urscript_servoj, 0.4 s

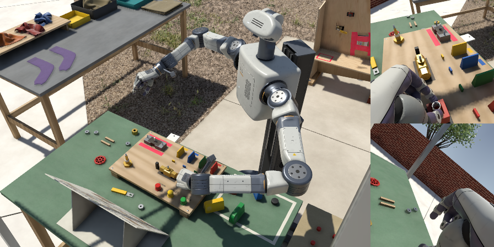R joints 54 74 -60 121 30 -38 55, 587 -277 1007, 48 12 -87, 84 21 50, 28, tips 15 17 125, 15 77 126, 6 43 74, -10 40 66, -21 40 59. L joints 57 71 -62 93 124 -68 -30, 470 302 934, -38 -32 -87, -65 76 0, 3, tips 15 -34 124, 16 -60 125, 7 -44 66, -10 -42 59, -22 -40 53. Torso joints 680. Base. Camera 715 1161 2013, -19 -73 -65, -96 27 -3
servoj([0.9505, 1.2855, -1.0515, 2.1076, 0.5323, -0.6688, 0.9665]) # right
rq_move(180) # right
set_thumb([0.015, 0.017, 0.125]) # right
set_index([0.015, 0.077, 0.126]) # right
set_middle([0.006, 0.043, 0.074]) # right
set_ring([-0.010, 0.040, 0.066]) # right
set_little([-0.021, 0.040, 0.059]) # right
servoj([0.9869, 1.2474, -1.0868, 1.6289, 2.1563, -1.1950, -0.5245]) # left
rq_move(248) # left
set_thumb([0.015, -0.034, 0.124]) # left
set_index([0.016, -0.060, 0.125]) # left
set_middle([0.007, -0.044, 0.066]) # left
set_ring([-0.010, -0.042, 0.059]) # left
set_little([-0.022, -0.040, 0.053]) # left
set_torso([0.680])
set_base([0.000, 0.000, 0.0000])

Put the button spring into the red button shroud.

servoj([0.9509, 1.2842, -1.0519, 2.1060, 0.5330, -0.6689, 0.9654]) # right
set_thumb([0.015, 0.017, 0.124]) # right
set_index([0.015, 0.076, 0.126]) # right
set_middle([0.006, 0.044, 0.074]) # right
set_ring([-0.010, 0.040, 0.065]) # right
set_little([-0.022, 0.040, 0.059]) # right
servoj([0.9766, 1.2440, -1.0892, 1.6240, 2.1544, -1.1867, -0.5343]) # left
rq_move(255) # left
set_thumb([0.016, -0.040, 0.122]) # left
set_index([0.017, -0.054, 0.124]) # left
set_ring([-0.010, -0.041, 0.059]) # left
set_base([0.000, 0.000, -0.0002])
